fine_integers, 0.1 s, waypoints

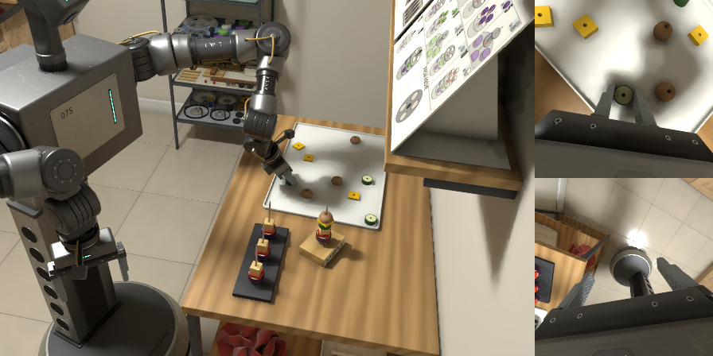R 402 -309 224, 0 0 -100, -57 -82 0, 110. L 491 417 24, 34 42 -84, 77 -63 0, 33. Base. Camera 1005 -741 1053, -35 69 -63, 88 48 3
40242,-30947,22368,-29954,9428,10,11000,49056,41694,2373,-25304,-11995,-7456,3283,0,0,0

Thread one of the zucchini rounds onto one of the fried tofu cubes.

40247,-30912,22337,-29978,9401,1,11000,49056,41694,4373,-25353,-11942,-7465,0,10,1,13
